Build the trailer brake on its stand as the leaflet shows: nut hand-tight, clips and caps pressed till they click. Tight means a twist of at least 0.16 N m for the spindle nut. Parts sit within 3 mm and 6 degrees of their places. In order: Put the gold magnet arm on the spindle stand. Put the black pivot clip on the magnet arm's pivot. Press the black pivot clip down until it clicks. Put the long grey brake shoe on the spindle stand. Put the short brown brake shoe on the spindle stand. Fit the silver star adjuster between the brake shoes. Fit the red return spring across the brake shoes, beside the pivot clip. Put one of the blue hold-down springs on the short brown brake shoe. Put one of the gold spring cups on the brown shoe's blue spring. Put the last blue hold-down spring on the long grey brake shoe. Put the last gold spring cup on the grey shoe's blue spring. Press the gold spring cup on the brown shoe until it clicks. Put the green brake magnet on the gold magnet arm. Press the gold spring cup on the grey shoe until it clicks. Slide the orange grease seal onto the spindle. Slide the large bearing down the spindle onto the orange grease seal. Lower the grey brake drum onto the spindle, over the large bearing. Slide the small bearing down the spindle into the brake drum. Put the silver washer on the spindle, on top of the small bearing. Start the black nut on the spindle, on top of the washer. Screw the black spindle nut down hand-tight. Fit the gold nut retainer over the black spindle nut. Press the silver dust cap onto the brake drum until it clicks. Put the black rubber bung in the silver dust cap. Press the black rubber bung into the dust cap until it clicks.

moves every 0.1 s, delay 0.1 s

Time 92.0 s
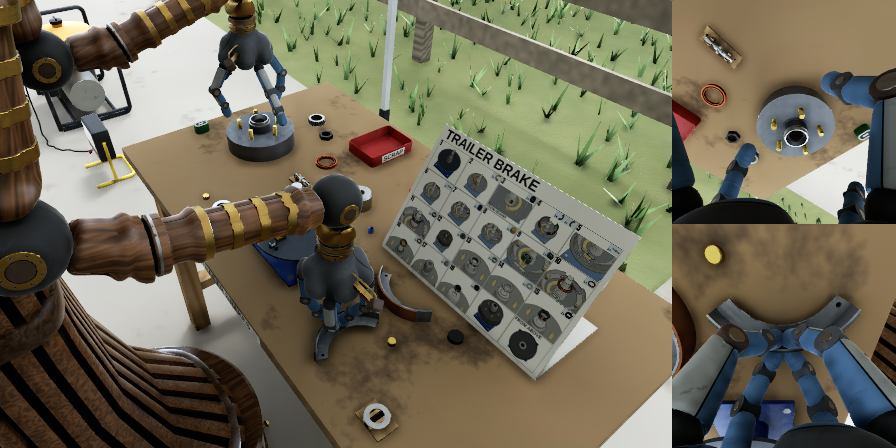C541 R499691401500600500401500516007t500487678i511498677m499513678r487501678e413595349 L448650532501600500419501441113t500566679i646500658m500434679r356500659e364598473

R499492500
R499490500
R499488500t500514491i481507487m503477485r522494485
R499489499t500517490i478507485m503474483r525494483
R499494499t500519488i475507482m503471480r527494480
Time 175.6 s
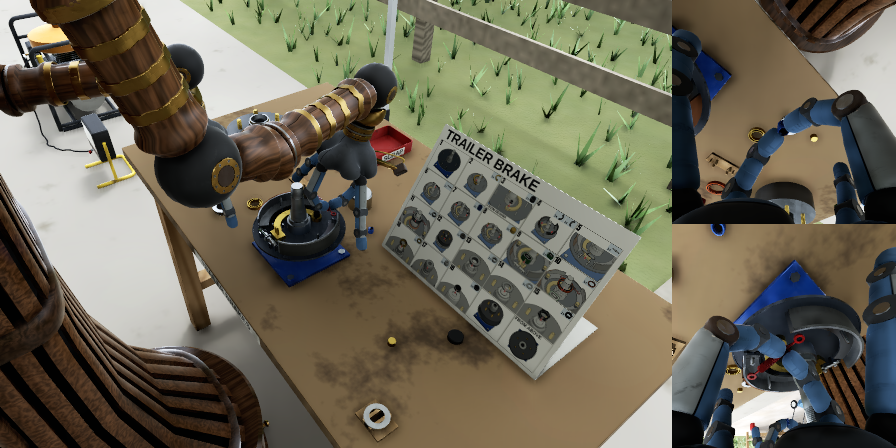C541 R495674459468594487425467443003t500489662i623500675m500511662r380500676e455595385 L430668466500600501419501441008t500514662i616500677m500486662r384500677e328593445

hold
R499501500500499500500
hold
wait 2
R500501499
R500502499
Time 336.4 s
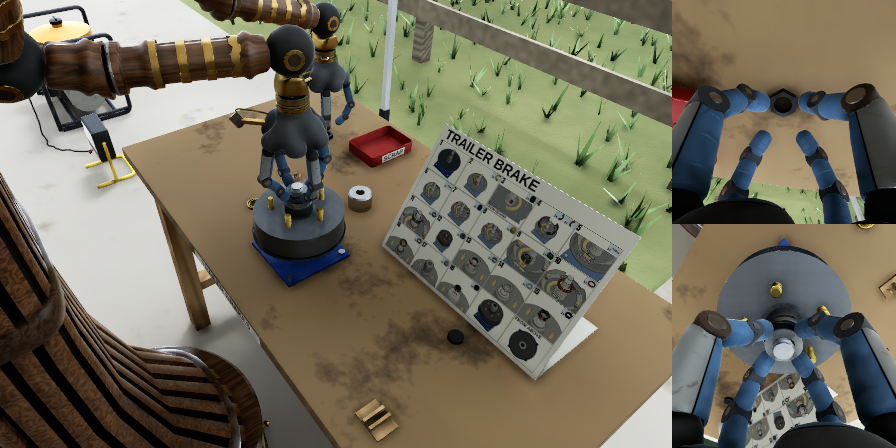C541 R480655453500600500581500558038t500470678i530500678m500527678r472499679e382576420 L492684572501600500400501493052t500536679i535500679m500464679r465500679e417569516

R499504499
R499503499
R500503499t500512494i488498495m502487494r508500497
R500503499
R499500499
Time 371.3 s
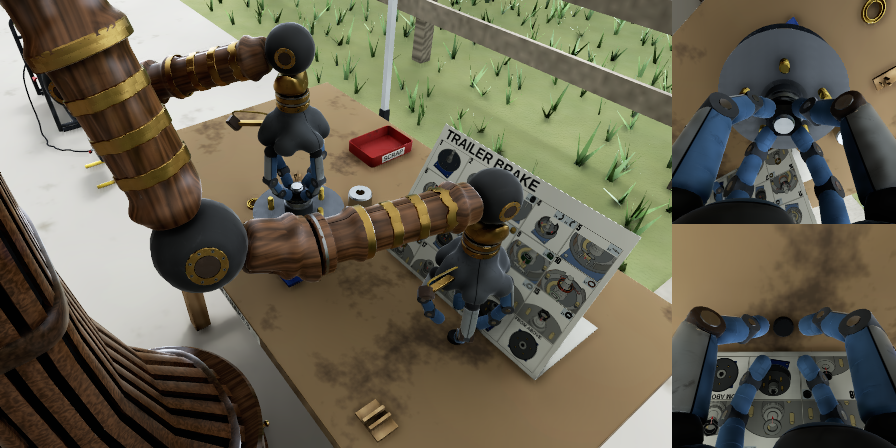C541 R556683394500600500516500599053t500464678i536500679m500537678r463500679e460602356 L480654453499600501434499575032t500526679i526499678m500474679r474500679e380605468

L498501500500532500500
L498501500500532500500
L498501500500532500500
L498502500500532500500
L498502500500532500500
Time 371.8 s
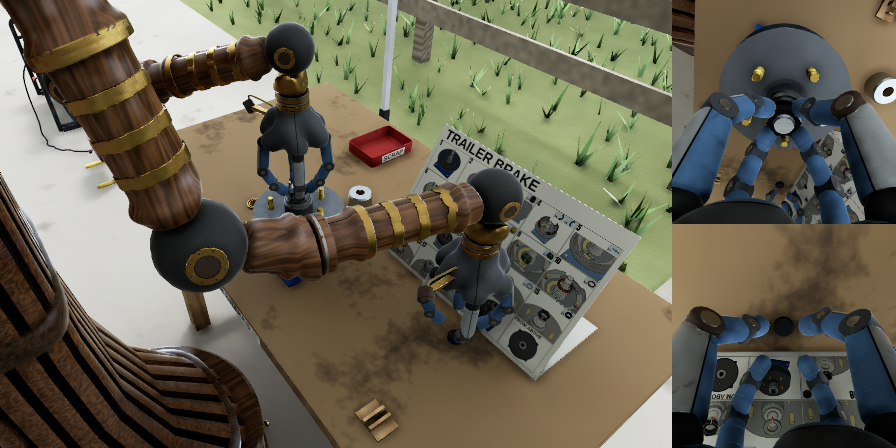C541 R556683394500600500516500599053t500464678i536500679m500537678r463500679e460602356 L480654453500600500490500599032t500525679i526499679m500474679r474500679e380605469

L498501500500532500500
L498501500500532500500
L498502500500533500500
L498502500500533500500i480505489r521496489
L498501500500532500500
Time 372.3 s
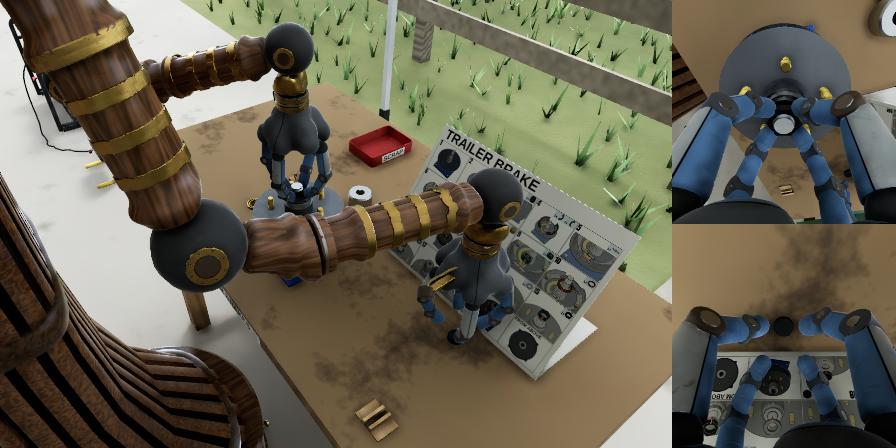C541 R556683394500600500516500599053t500464678i536500679m500537678r463500679e460602356 L480654453500600500550500587032t500526679i526499679m500474679r474500679e380605469

L498501500500532500500
L498501501500532500500
L498502501500532500500
L498502500500532500500
L498501500500532500500
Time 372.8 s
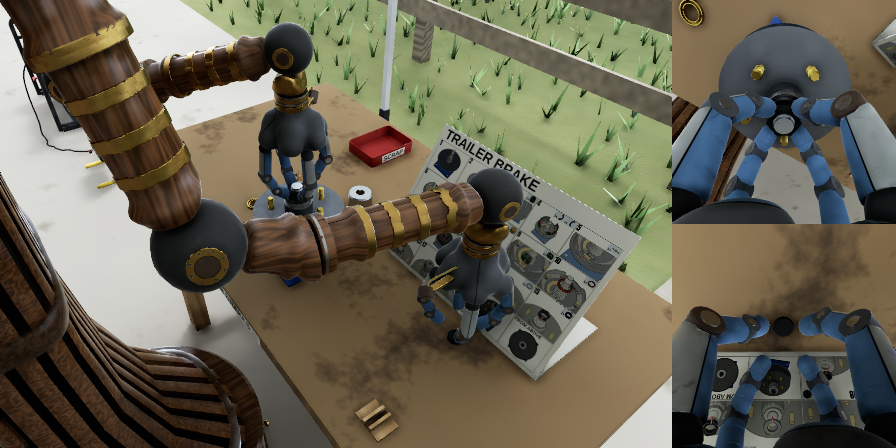C541 R556683393500600500516500599053t500464678i536500679m500537678r463500679e460602356 L480654453500600500591500541032t500526679i526500678m500474679r474500679e379605470

L499501501500524500500
hold
L498501500500502500500
hold
Li481504490m497521490r520496490
L499500500t500493497i491502496m499510496r510498496
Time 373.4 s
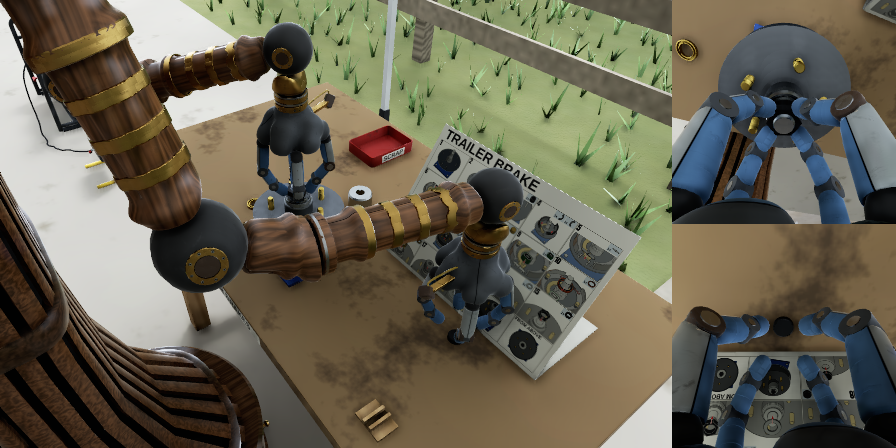C541 R556683394500600500516500599053t500464678i536500679m500537678r463500679e460602356 L480654453500600500599500515032t500526679i526500678m500474679r474500679e379605470

L499499500t500501500i500500501m500501500r501500500
L499499501500487500500i501500500m500499500r499500500
L499500501500468500500t500501499i501500499m500499499r499500499
L499500501500457500500t500501499i502500499m499498499r498500499
L499500500500454500500t500503499i503500499m499497499r497500499
L499500500500453500500t500508500i508500500m499491499r491500500
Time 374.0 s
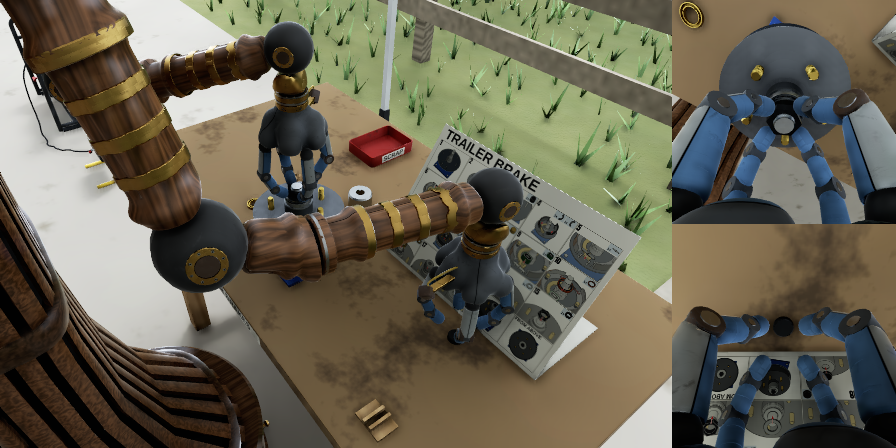C541 R556683394500600500516500599053t500464678i536500679m500537678r463500679e460602356 L480654453500600500585500552038t500529679i528500679m501471680r472500679e380605470

L499501500500453500500t500508500m499491499r493500500
L499501500500454500500t500504500m500495499
L499500500501454500500m500499500
L498500500501454500500
L499501500500454500500
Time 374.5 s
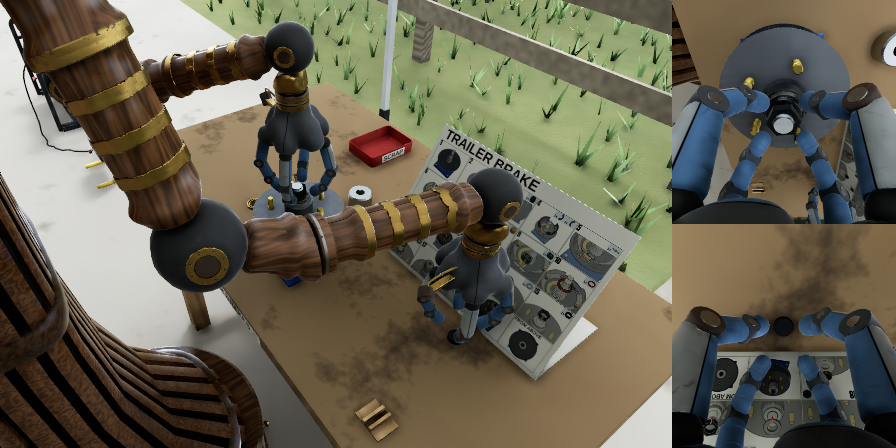C541 R556683394500600500516500599053t500464678i536500679m500537678r463500679e460602356 L480654453500600501512499599054t500536679i535500679m500463678r464500679e380605469

L499501499500453500500m500501500
L499500499500453499500
L499500500500454499500
L498501500499454500500
L498501500499454500500
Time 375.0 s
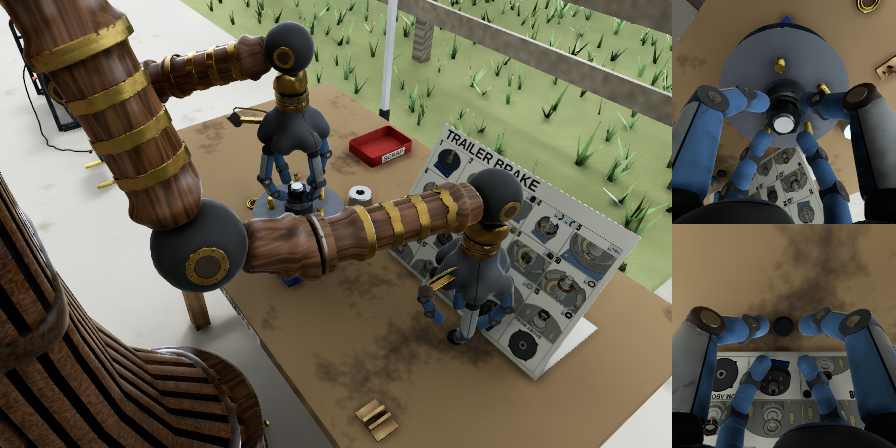C541 R556683394500600500516500599053t500464678i536500679m500537678r463500679e460602356 L480654453500600501430499571052t500536679i536500679m500464679r464500679e380605469

L499501501500454500500
L499500500500454500500
L499500500500454500500
L499500500500453500500
L499501500500453500500
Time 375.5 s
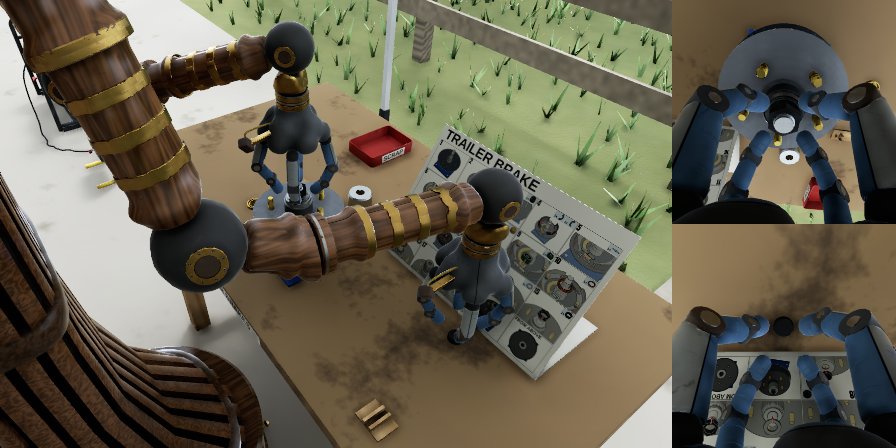C541 R556683394500600500516500599053t500464678i536500679m500537678r463500679e460602356 L480654453499600500400499491052t500536679i536500679m500464679r464500679e380605468

L498501500500454500500
L498500500500454500500
L499500500500454499500
L499501500500454499500
L498501501500454500500
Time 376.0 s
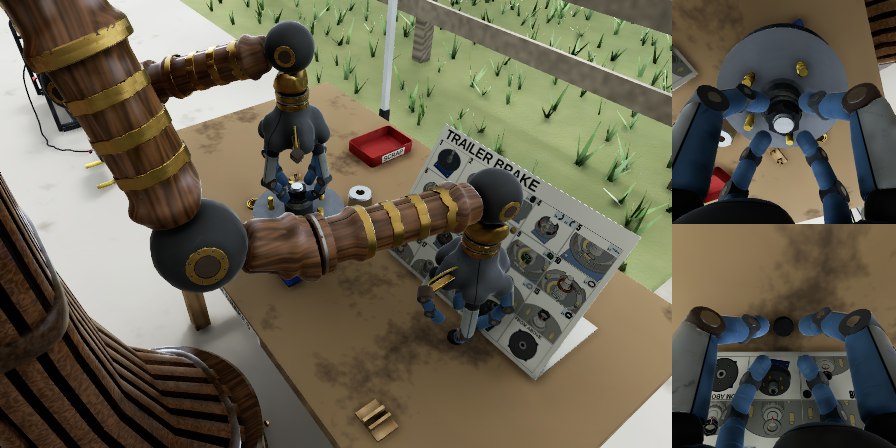C541 R556683394500600500516500599053t500464678i536500679m500537678r463500679e460602356 L480654453500600500445500416052t500536679i536500679m500464679r464500679e379605467

L498500500500454500500
L499500500500453500500
L499501500500453500500
L498501500500454499500
L498500500500454499500
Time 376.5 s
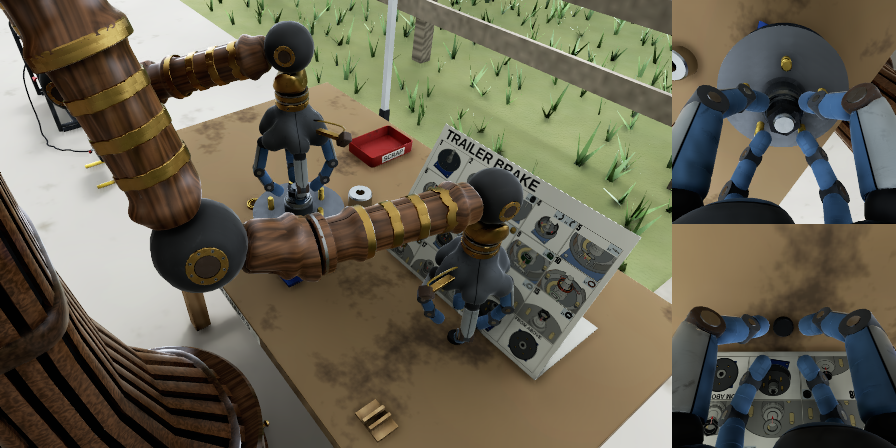C541 R556683394500600500516500599053t500464678i536500679m500537678r463500679e460602356 L480654453500600500531500405052t500536679i536500679m500464679r464500679e379605467

L498500500500454500500
L499501500500454500500
L499501501500463500500
L498501501500481500500
hold
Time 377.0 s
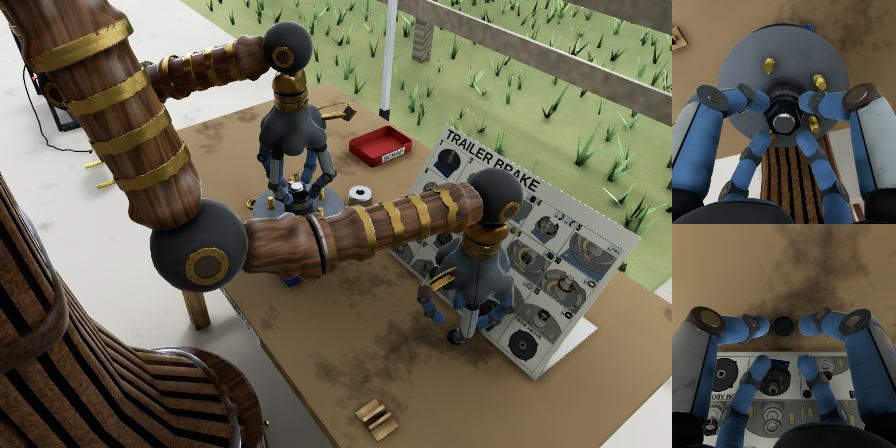C541 R556683394500600500516500599053t500464678i536500679m500537678r463500679e460602356 L480654453500600500591500459052t500536679i536500679m500464679r464500679e379605467

hold
Lt500498500i498500500m500501500r502500500
Lt500495500i496500500m500504500r504500500
Li496500500r504500500
Lt500495500i496500500m500504500r505500500
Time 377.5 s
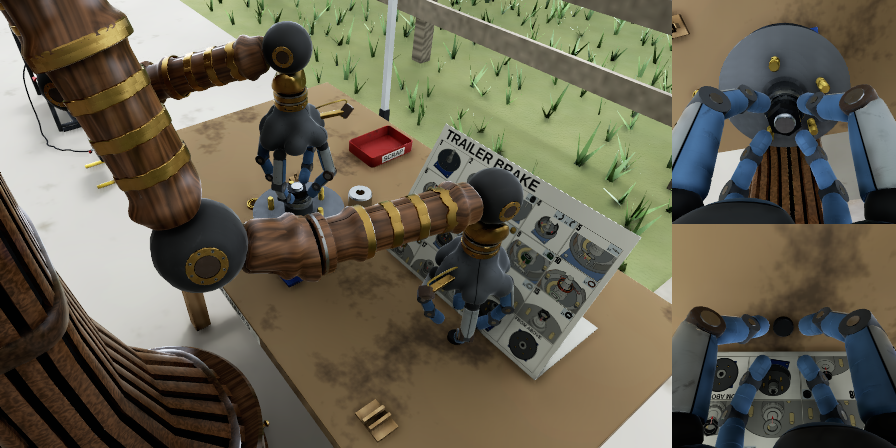C541 R556683394500600500516500599053t500464678i536500679m500537678r463500679e460602356 L480654453500600500593500463047t500533679i533500679m500466679r467500679e378605467

Lt500496500i496500500m500504500r505500500
Lt500495500i496500500m500504500r505500500
Lt500501500i495500500m500504500r505500500
Li495500500m500505500r505500500
Li495500500m500499500r501500500
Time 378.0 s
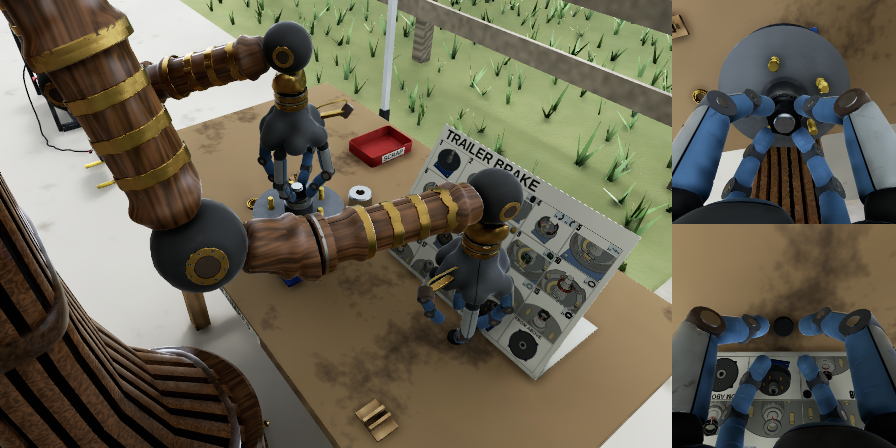C541 R556683393500600500516500599053t500464678i536500679m500537678r463500679e460602356 L480654453500600500593500463040t500530679i527500679m500471679r473500679e379605466

L499501500t500499500i499500500m500501500r501500500
Lt500493497i493500496m500508496r509500496
Lt500489495i487500492m500515493r515500492
Lt500491496i488500494m500513494r514500493
L499500500500501500500t500491496i487500493m500515493r515500492
L499500500500512500500i487500494r515500493
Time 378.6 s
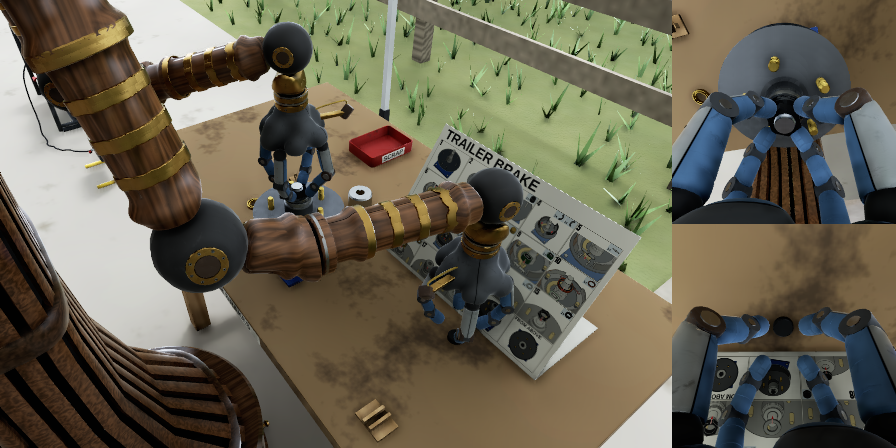C541 R556683394500600500516500599053t500464678i536500679m500537678r463500679e460602356 L480654453500600500593500463036t500529678i525500678m500473678r474500679e378605466

L499500500500526500500
L499501500500532500500t500490496i486500493
L499501500500532499500t500489495i484500492m500517492r518500491
L499502500500532499500t500488494i482501491m500519490r520500490
L499502500500532500500t500487494i481501490m500520490r521500489
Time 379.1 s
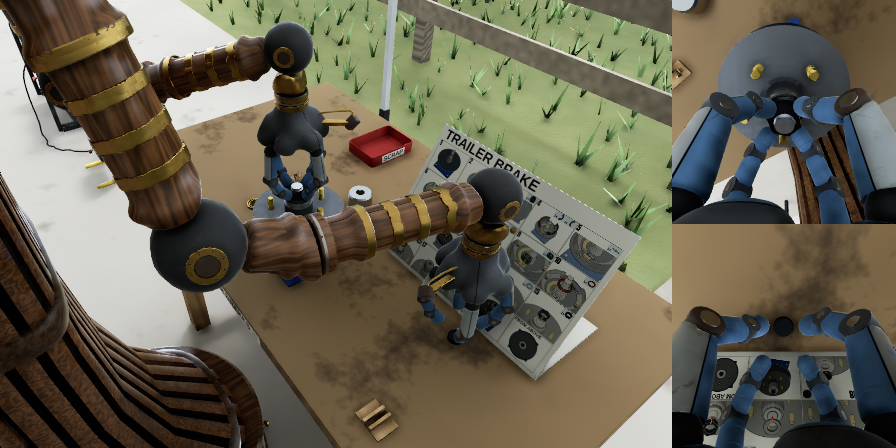C541 R556683394500600500516500599053t500464678i536500679m500537678r463500679e460602356 L480654453500600500568500427036t500528678i525499678m500473678r475500679e379605467

L499502500500532500500
L498502500500533500500
L498501500500533500500
L498502500500532500500
L498502500500532500500
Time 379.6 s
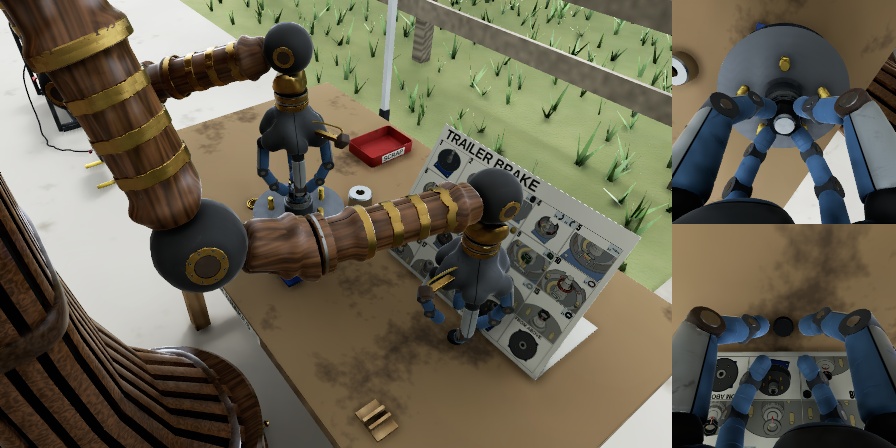C541 R556683394500600500516500599053t500464678i536500679m500537678r463500679e460602356 L480654453500600500512500401036t500528678i525500678m501473678r475500678e379605467

L498501500500532500500
L498502500500532500500
L498502500500532500500
L498501500500532500500
L498501500500532500500
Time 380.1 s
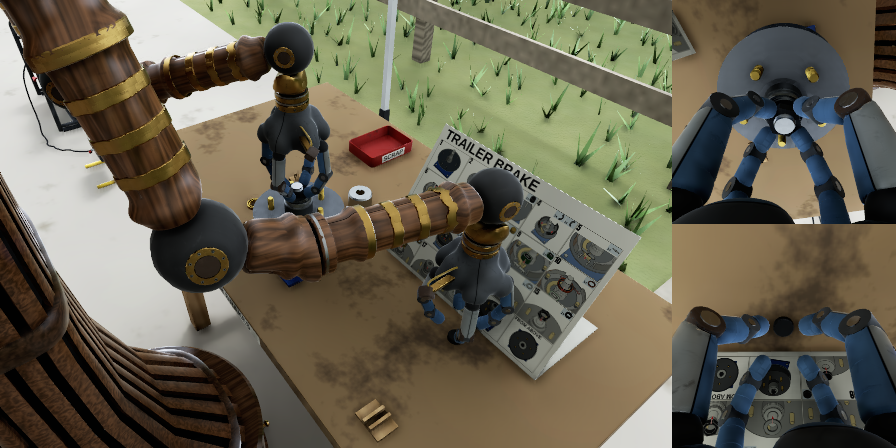C541 R556683393500600500516500599053t500464678i536500679m500537678r463500679e460602356 L480654453500600500452500412036t500528678i525500678m501473678r475500678e379605468

L498502500500533500500
L498502500500533500500
L498501500500532500500
L498501500500532500500
L498501500500532500500
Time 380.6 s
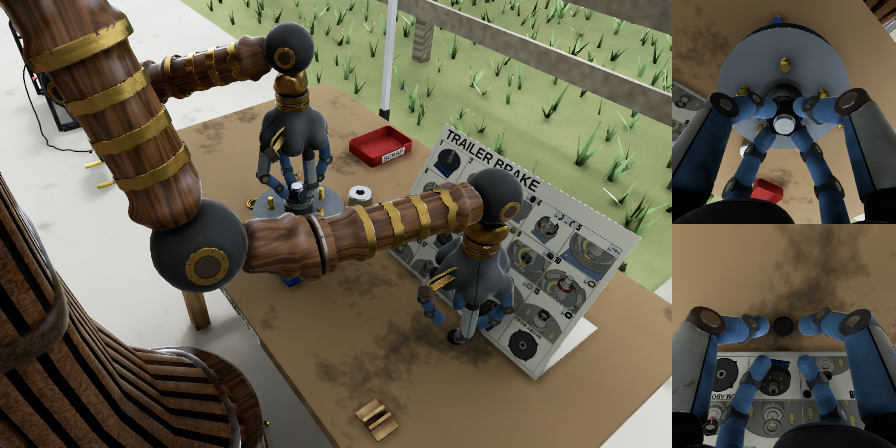C541 R556683394500600500516500599053t500464678i536500679m500537678r463500679e460602356 L480654453500600500410500457036t500528678i525500678m501473678r475500678e379605468

L498502500500532500500
L498502501500532500500
L498501501500532500500
L498501501500532500500
L498501501500532500500
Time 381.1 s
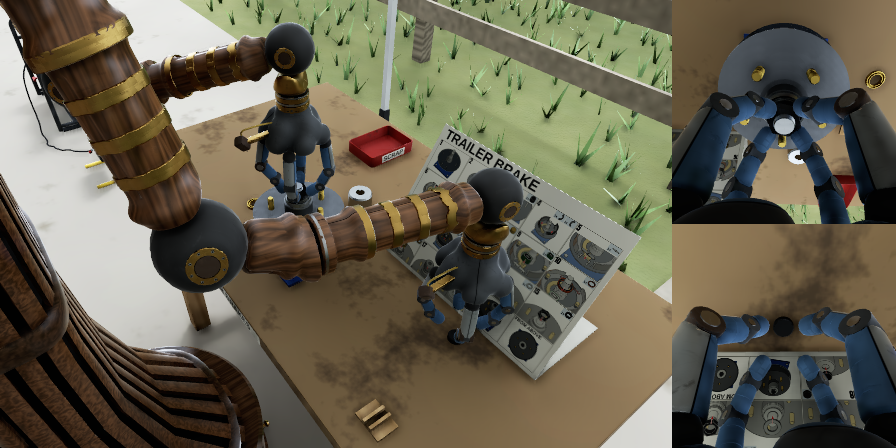C541 R556683393500600500516500599053t500464678i536500679m500537678r463500679e460602356 L480654453500600500401500517036t500528678i525500678m501473678r475500678e379605468

L498501501500532500500
L498501501500533500500
L498502501500533500500
L498501501500532500500
L499501501500532500500
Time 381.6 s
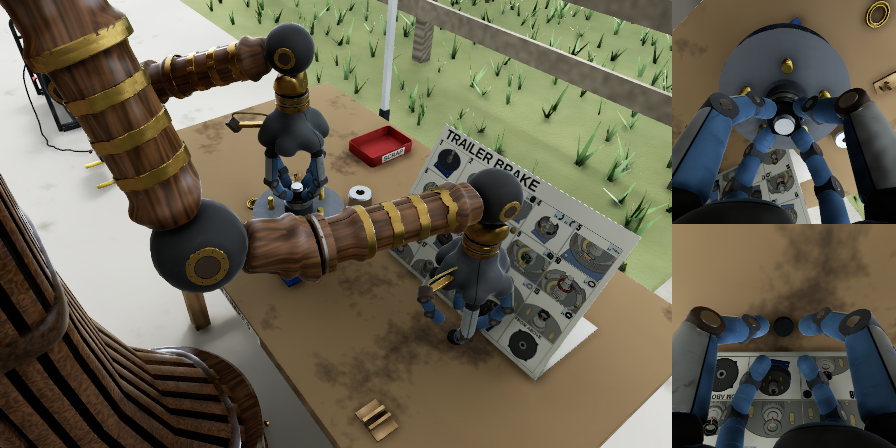C541 R556683393500600500516500599053t500464678i536500679m500537678r463500679e460602356 L480654453500600500430500572036t500528678i525499678m501473678r475500678e380605469

L499501501500532500500
L498501501501532500500i482501491m499521490r520499490
L499501501501532500500
L499501501500532500500
L499502501500532500500
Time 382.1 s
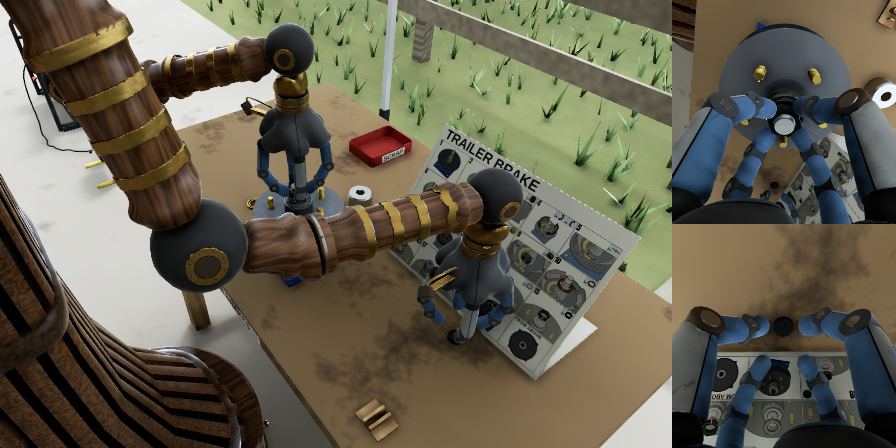C541 R556683393500600500516500599053t500464678i536500679m500537678r463500679e460602356 L480654453499600501485499599036t500528678i525499678m500473678r475500679e380605469

L499501501500532499500
L499501501500532499500
L499501501500532500500
L499501501500532500500
L499501501500532500500
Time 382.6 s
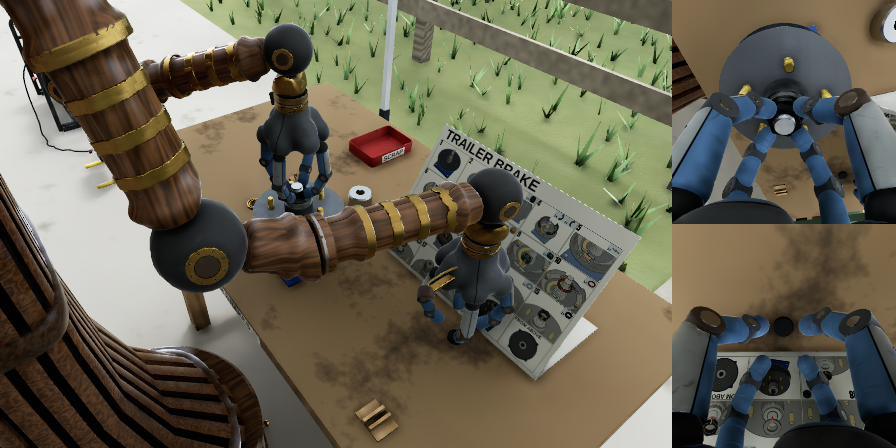C541 R556683394500600500516500599053t500464678i536500679m500537678r463500679e460602356 L480654453500600500545500589036t500528678i525499678m500473678r475500679e379605470

L499501501500532500500
L499501500500532500500
L499501500500533499500
L499501500500533499500
L499502500500532500500
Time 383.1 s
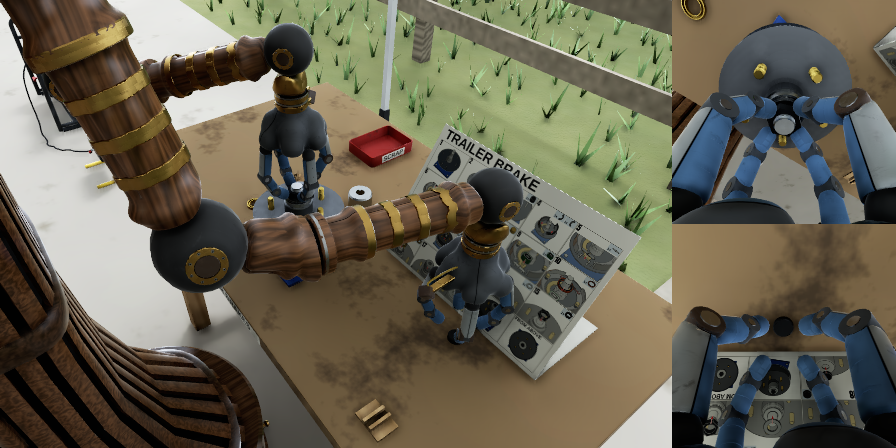C541 R556683394500600500516500599053t500464678i536500679m500537678r463500679e460602356 L480654453500600500589500546036t500528678i525500678m500473678r475500679e379605470

L499502500500522500500
hold
hold
L499501500500500500500t500488494i484500492m499519490r519499490
Lt500495498i493500497m500509496r509500496
L499500500t500501500i501500500m500500501r500500501
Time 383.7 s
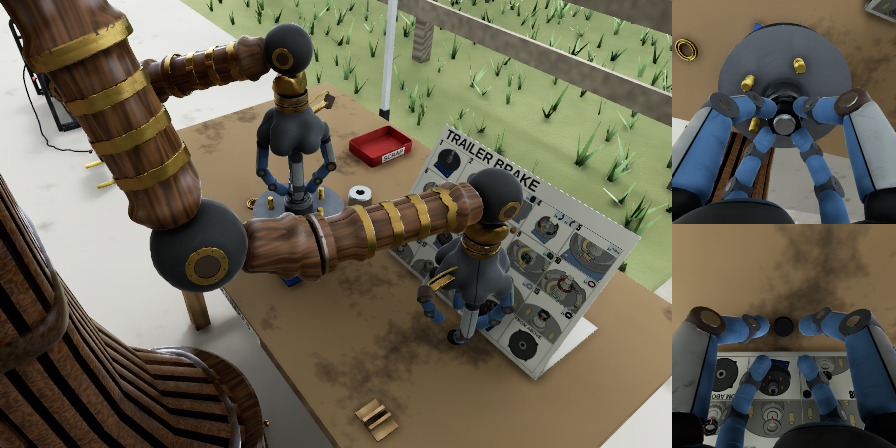C541 R556683394500600500516500599053t500464678i536500679m500537678r463500679e460602356 L480654453500600500599500515036t500528678i525499678m500473678r475500679e379605470

L499500500500496500500m500499500r499500500
L499500500500480500500t500502500i501500500m500499500r499500500
L499501500501463499500i502500499m500498499r498500499
L499501500501455499500t500504499i503500499m500497499r497500499
L498500500500453500500t500506500i510500500m500493500r490501499
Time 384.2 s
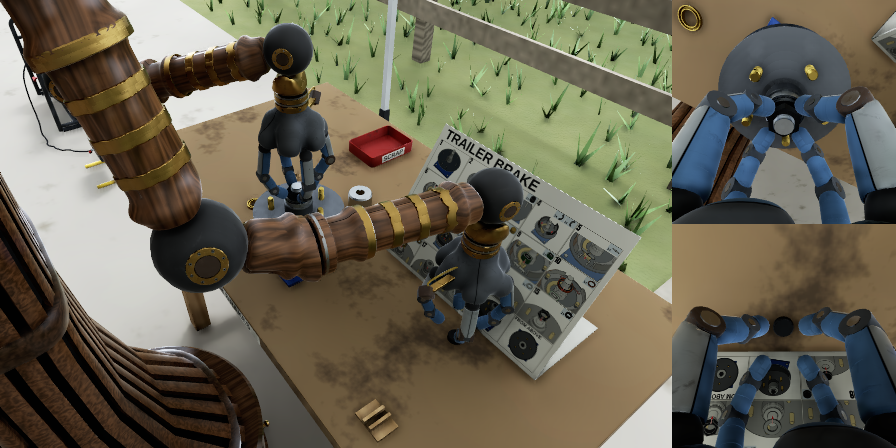C541 R556683394500600500516500599053t500464678i536500679m500537678r463500679e460602356 L480654453500600501586499551041t500531678i528500678m501470679r471499679e379605470

L498500500500453500500i510500500r490501499
L499500500500454500500i507500501r493501500
L499501500500454500500i502500500m499498500r498500500
L499501500500454500500r501500501
L499500500500454500500i499500500
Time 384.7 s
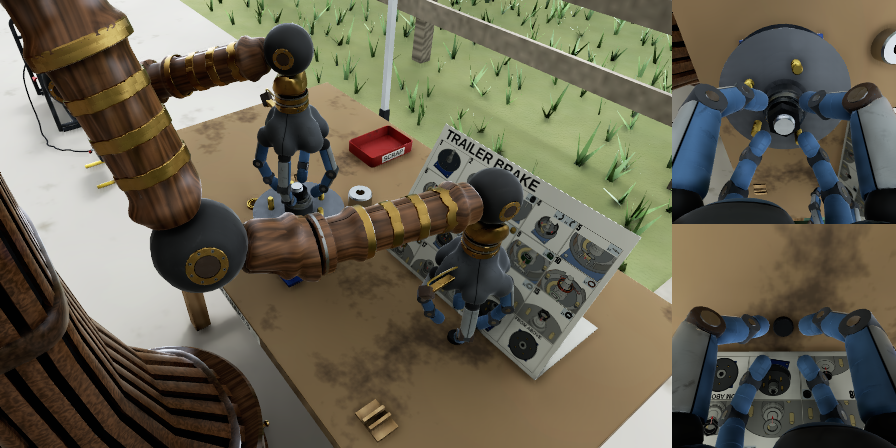C541 R556683394500600500516500599053t500464678i536500679m500537678r463500679e460602356 L480654453500600501514499599053t500536679i538500678m500464679r462500678e379605470

L499500500500453500500r501500500
L499501500500453500500
L499501500500454500500
L499500500500454499500
L499500500500454499500
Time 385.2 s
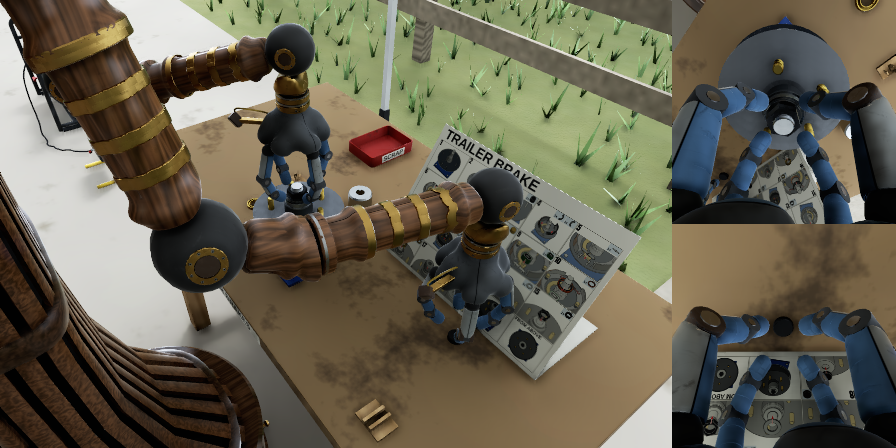C541 R556683394500600500516500599053t500464678i536500679m500537678r463500679e460602356 L480654453499600501432499573053t500536679i537500678m500463679r463500679e380605469

L499500500499454500500
L499500500499454500500
L498501500500454500500
L498501501500454500500
L499501500500454500500
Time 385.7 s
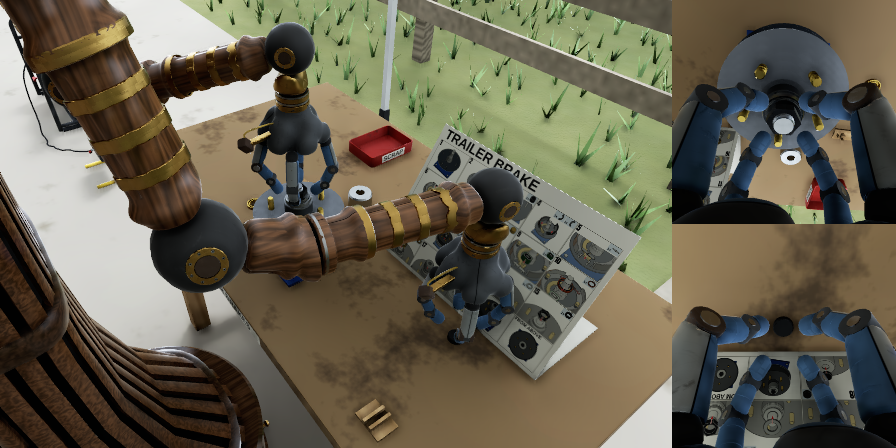C541 R556683394500600500516500599053t500464678i536500679m500537678r463500679e460602356 L480654453499600500400499493053t500536679i537500678m500463679r463500679e380605468

L499500500500454500500
L499500501500454500500
L499501500500454500500
L498501500500454499500
L498500500500453499500
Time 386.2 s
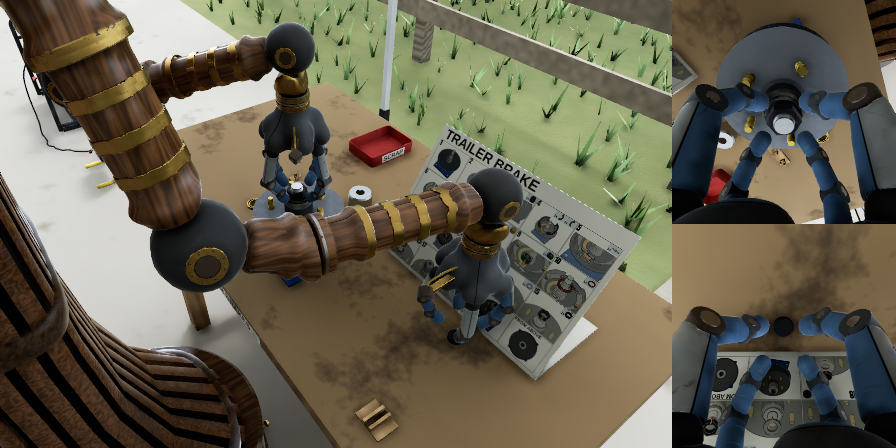C541 R556683394500600500516500599053t500464678i536500679m500537678r463500679e460602356 L480654453499600500443499418053t500536679i537500678m500463679r463500679e380605468

L498500500500453500500
L499501500500454500500
L499501500500454500500
L498501500500454500500
L498500500500454500500
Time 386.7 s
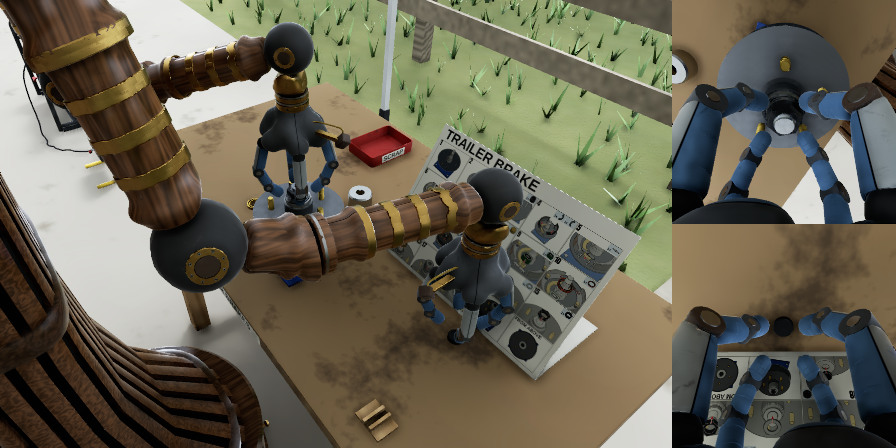C541 R556683394500600500516500599053t500464678i536500679m500537678r463500679e460602356 L480654453500600500528500404053t500536679i537500678m500463679r463500679e379605467

L498500500500454500500
L499500500500460500500
L499501500500477499500
hold
hold
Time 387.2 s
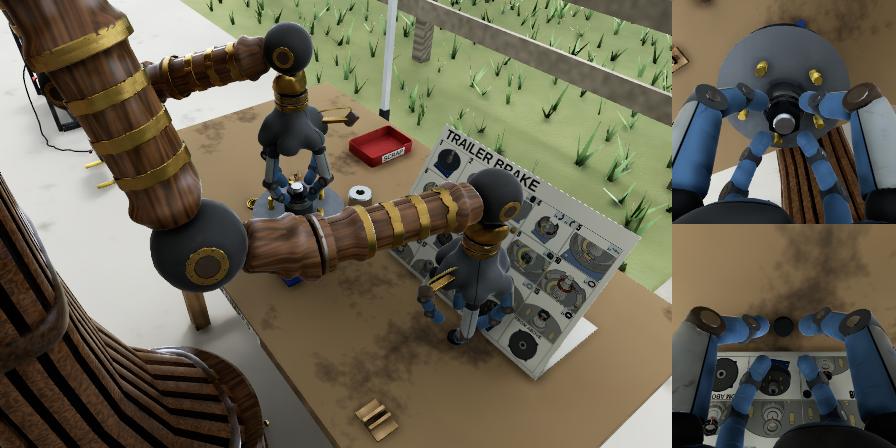C541 R556683394500600500516500599053t500464678i536500679m500537678r463500679e460602356 L480654453501600500581499441053t500536679i537500678m500463679r463500679e379605467

Lm500501500r501500500
Lt500496500i496500500m500505500r504500500
hold
Lt500496500i496500500m500505500r505500500
Lt500496500i496500500m500505500r505500500
Lt500496500i496500500m500505500r505500500
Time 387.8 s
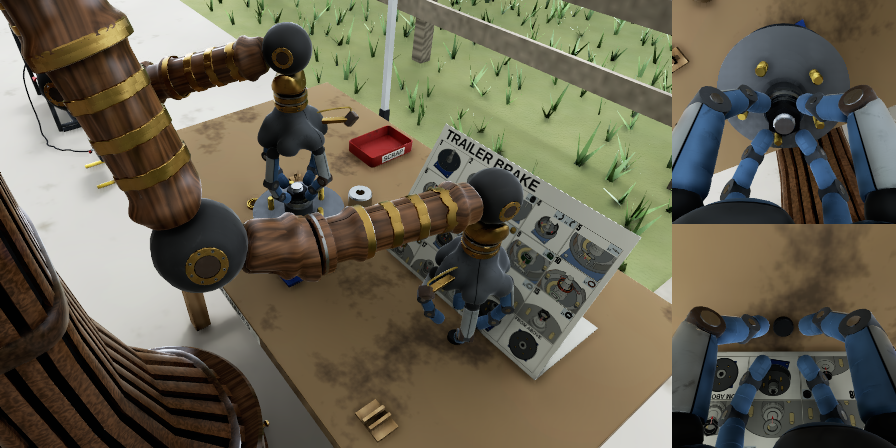C541 R556683394500600500516500599053t500464678i536500679m500537678r463500679e460602356 L480654453501600500580499441045t500533679i533500679m500468679r467500679e378605467

Lt500496500i496500500m500505500r505500500
Lt500496500i495500500m500505500r505500500
Lt500496500m500506500r505500500
Lt500501500i495500500m500500499r500500499
Lt500497498i495500498m500506497r506500497
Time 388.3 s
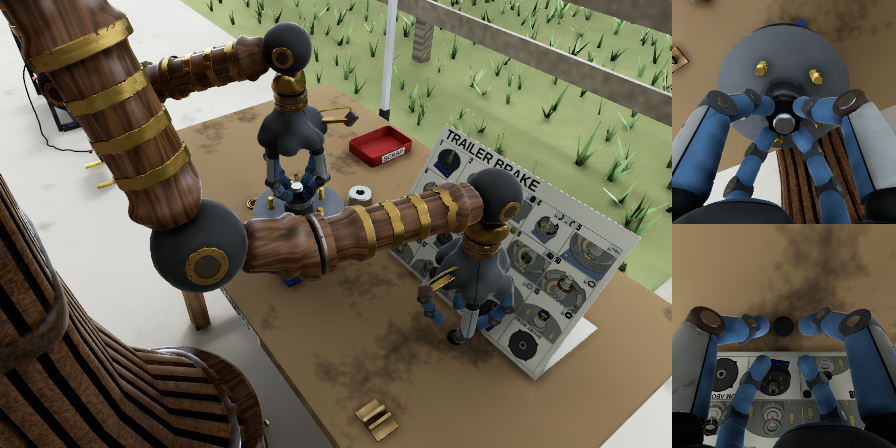C541 R556683394500600500516500599053t500464678i536500679m500537678r463500679e460602356 L480654453501600500580499440035t500528679i528500679m500473680r473500680e378605467

Lt500491496i488500494m500514493r514500494
Lt500488494i484500491m501519491r518500491
Lt500490495i487500493m501516492r515500492
Lt500491496m501515493r515500493
hold
Li487499494
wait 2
L499500500500504500500
L499500500500516500500
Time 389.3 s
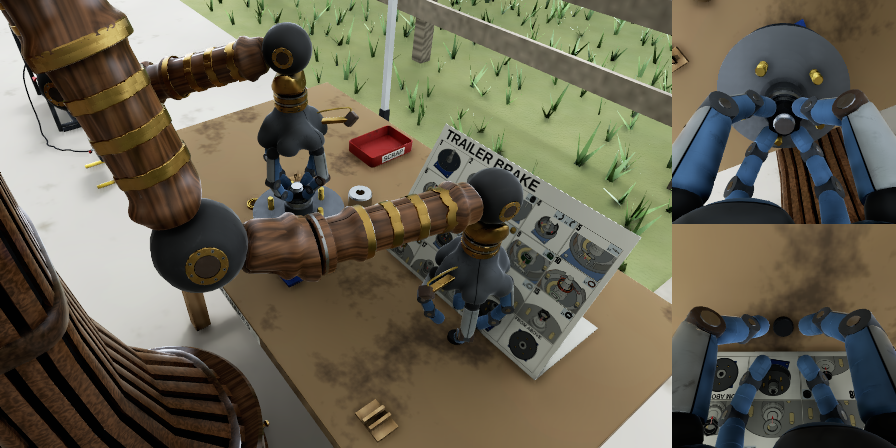C541 R556683394500600500516500599053t500464678i536500679m500537678r463500679e460602356 L480654453501600500580499441032t500526678i526500678m499474679r474500679e378605467

L499501500500528500500
L499501500500532500500t500489495i485499492m501517491r517501492
L499501500500532500500t500488494i483499491m501519490r519501490
L499502500500532500500t500487493i481499490m501521489r520501489
L498502500500532500500
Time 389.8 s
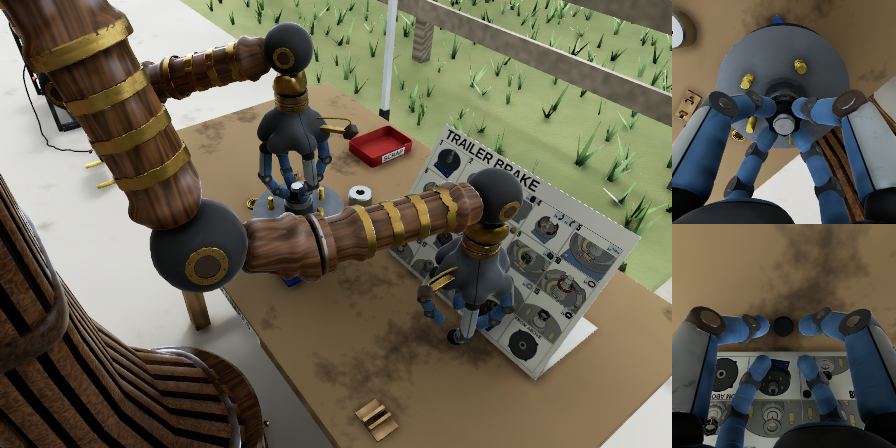C541 R556683394500600500516500599053t500464678i536500679m500537678r463500679e460602356 L480654453500600499544499410032t500526678i526500678m499475679r474500679e379605467

L498502500500532500500
L498501500500532500500
L498501500500532500500
L498502500500532500500
L498501500500532500500
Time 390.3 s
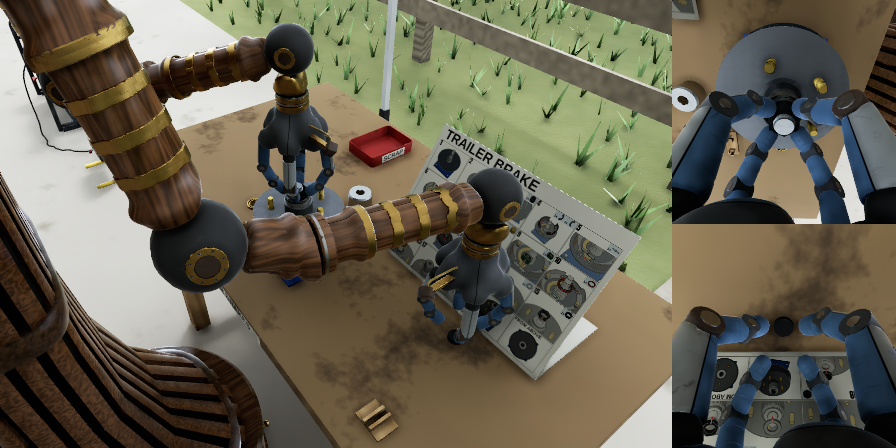C541 R556683394500600500516500599053t500464678i536500679m500537678r463500679e460602356 L480655453500600500484500401032t500526678i526500678m499475679r474500678e379605468

L498501500500532500500
L498502500500532500500
L498501500500531500500
L498501500500531500500
L499501500500532500500
